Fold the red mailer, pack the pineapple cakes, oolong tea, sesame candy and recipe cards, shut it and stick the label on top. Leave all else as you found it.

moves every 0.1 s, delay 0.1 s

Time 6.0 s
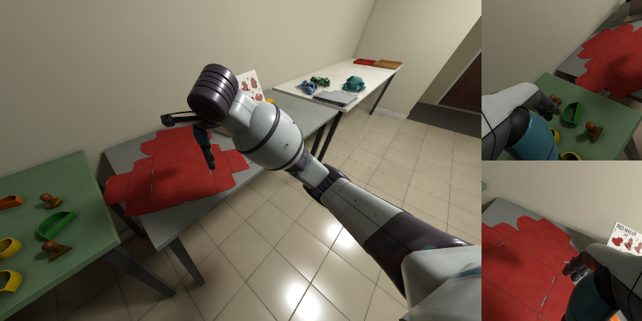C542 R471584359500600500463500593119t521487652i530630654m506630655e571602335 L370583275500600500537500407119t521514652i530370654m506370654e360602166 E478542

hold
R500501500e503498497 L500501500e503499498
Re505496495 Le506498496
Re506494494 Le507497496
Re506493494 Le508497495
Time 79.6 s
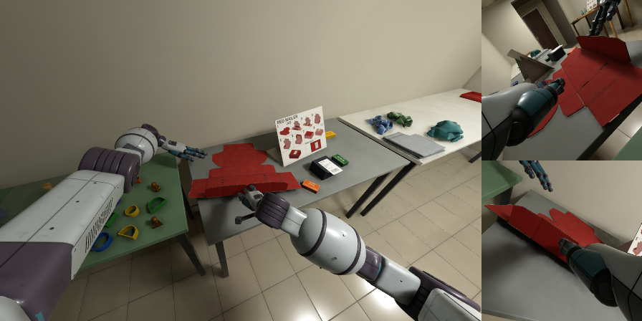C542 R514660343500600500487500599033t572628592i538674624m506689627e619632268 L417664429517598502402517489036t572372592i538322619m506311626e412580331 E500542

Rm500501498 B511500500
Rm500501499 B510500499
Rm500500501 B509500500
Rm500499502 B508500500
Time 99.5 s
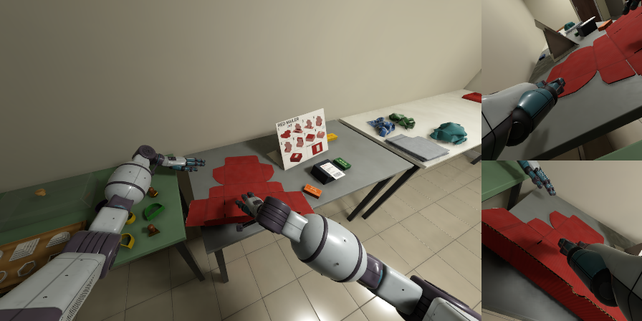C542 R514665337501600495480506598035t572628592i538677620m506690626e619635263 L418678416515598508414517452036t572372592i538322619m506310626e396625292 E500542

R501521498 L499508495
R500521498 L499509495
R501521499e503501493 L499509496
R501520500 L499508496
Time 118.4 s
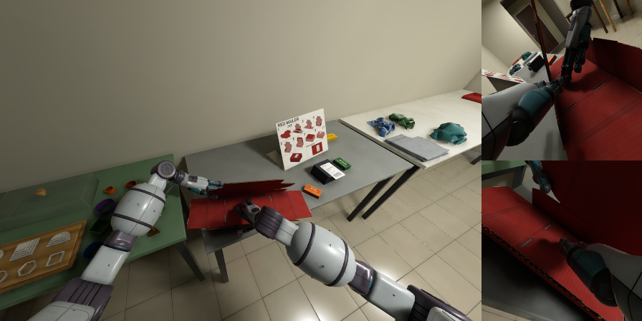C542 R513684341501600494479506598035t572628592i537677620m506690625e617638259 L454674378513599509402514488035t573372592i537323619m506310626e395641268 E500542

L496494517496500502500t499499500
L492495517499500502500
L488497514500500502500t501500500
L484499512500500502500t498499500
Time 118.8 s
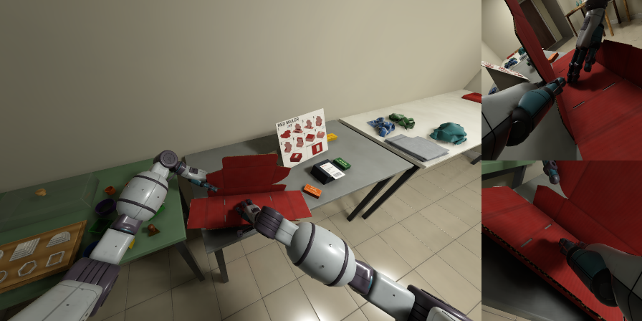C542 R513684341501600494479506598035t572628592i537677620m506690625e617638259 L451671385510600501401510487036t574372592i539323619m506310626e396635279 E500542

L482502508500500502500t499500500i499500500
L480502507t497499500
L480502506500500501500t499500500
L481502505500500502500
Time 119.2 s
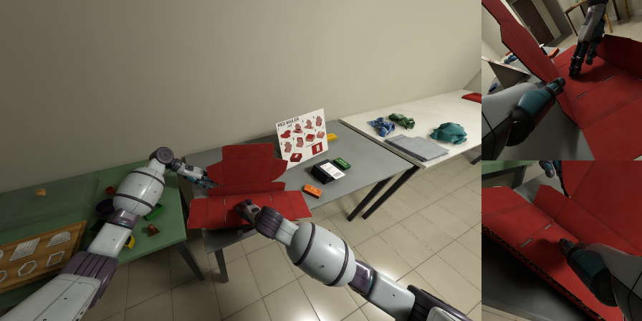C542 R513684341501600494479506598035t572628592i537677620m506690625e617638259 L444671388508600501401508487035t572372592i538323619m506310626e394633280 E500542

L481502505
L483501504
L487502503e499498502
L493502502499500501500
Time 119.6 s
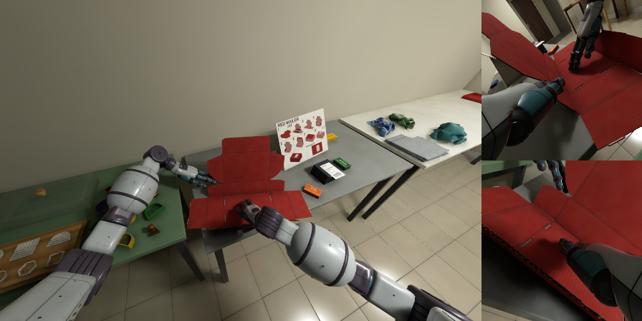C542 R513684341501600494479506598035t572628592i537677620m506690625e617638259 L436671390506600501401506487035t572372591i537323619m506310626e392631281 E500542

L498501502
hold
hold
hold
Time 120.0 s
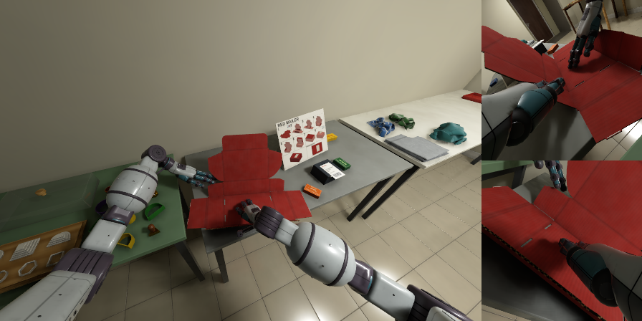C542 R513685341501600494479506598035t572628592i537677620m506690625e617638259 L434672390506600501401506487035t572372591i537323619m506310626e392631282 E500542

Rm499487513
hold
L500502502
hold
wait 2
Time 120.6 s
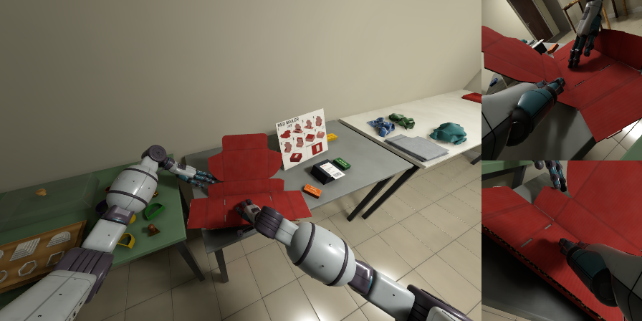C542 R513684341501600494479506598035t572628592i537677620m506690626e617638259 L434672391506600501401506487035t572372591i537323619m506310626e392631282 E500542

L497501500500501500500
L493501500500501501500
L488502500500502501500
L486502501500502501500
L484502501500502502500
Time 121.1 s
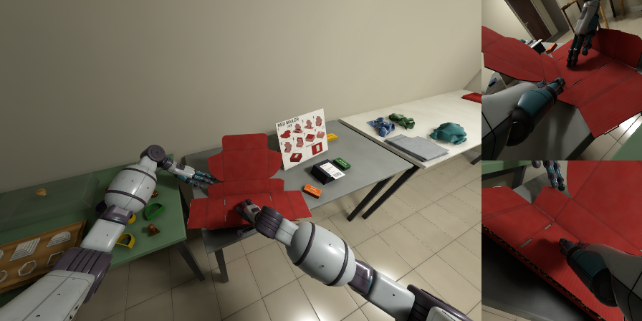C542 R513684341501600494479506598035t572628592i537677620m506690626e617638259 L432672390505600501401505488035t572372591i537323619m506310626e391630282 E500542

L483502501500502502500
L483502500499502502500
L484503501499502502500
L485504502500502502500
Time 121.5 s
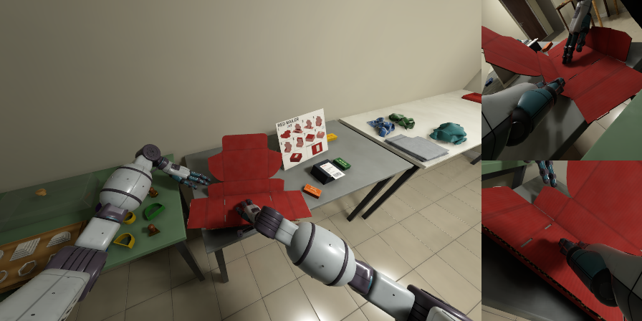C542 R513684341501600494479506598035t572628592i537677620m506690626e617638259 L424673390502600500400502492035t572372591i537323619m506310626e388627283 E500542

Rm500487513 L486507503
L490511505500501501500
L495514507
L499515509
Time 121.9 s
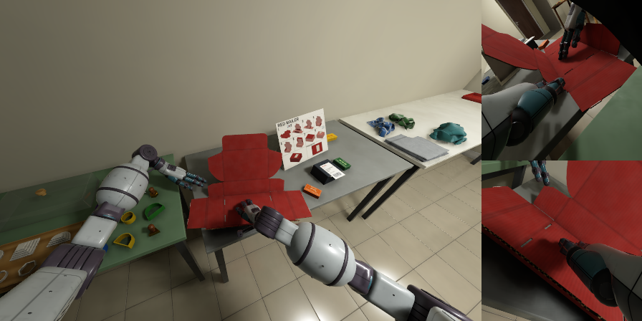C542 R513685341501600494479506598035t572628592i537677620m506690626e617638259 L419676392501600501400501494035t572372591i537323619m506310626e388626285 E500542

L501516510
Rm499487513 L504515509
L507514507
L511510503
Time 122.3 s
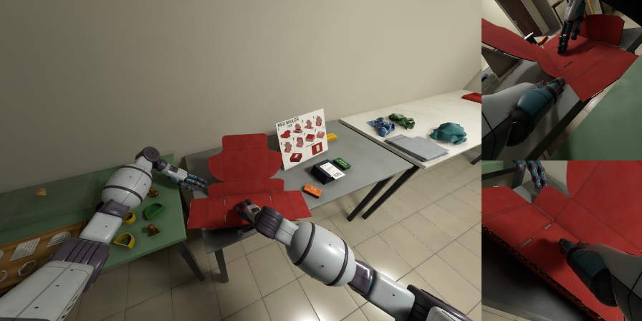C542 R513684341501600494479506598035t572628592i537677620m507690626e617638259 L419681394501600500400501494035t572372591i537323619m506310626e390626287 E500542

L514507500
L516504499
L516503499
L516503497
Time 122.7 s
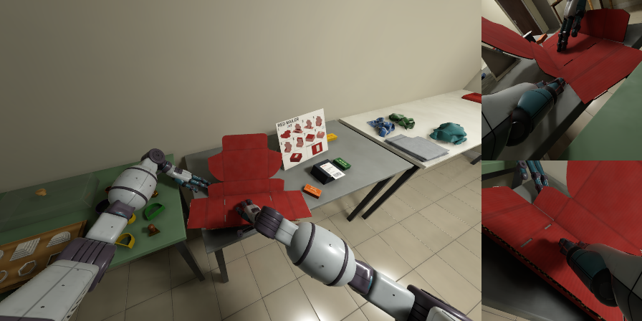C542 R513684341501600494479506598035t572628592i537677620m506690626e617638259 L425684395500600501400500494035t572372591i537323619m506310626e394628287 E500542

L514502494
L510499489
L505497486
L502495485
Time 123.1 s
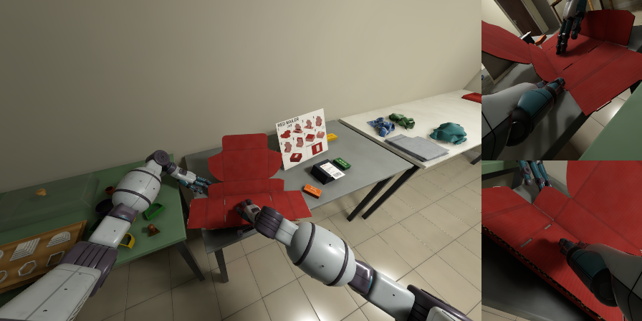C542 R513684341501600494479506598035t572628592i537677620m506690626e617638259 L430684391500600501400500494035t572372591i537323619m506310626e393631283 E500542

L502495485
L502495485
L502495485
L502496485i501500500
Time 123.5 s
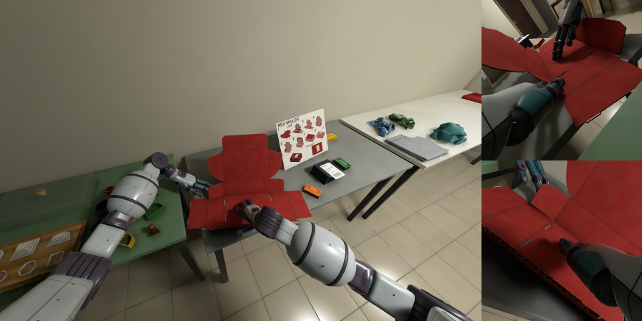C542 R513684341501600494479506598035t572628592i537677620m506690626e617638259 L431682386500600501400500493035t572372591i537323620m506310626e391632279 E500542

L503497485
L504498484
L505497484
L505497485i502499499
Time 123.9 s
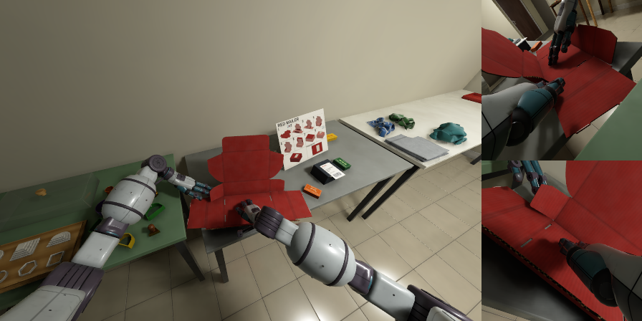C542 R513684341501600494479506598035t572628592i537677620m506690626e617638259 L432680379500600501400500493035t572372591i537323620m506310626e388634273 E500542

L504496486
L505497485
L507497486
L510499487
